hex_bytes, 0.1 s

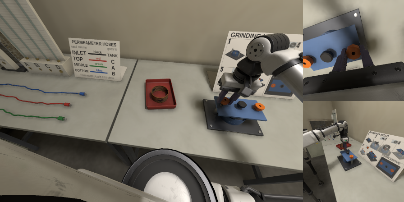R 306 379 302, 0 100 -1, -98 0 21, 32. Base. Camera 490, 0 78 62, 100 0 0

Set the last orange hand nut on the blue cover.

800800800800800800FF0800800800
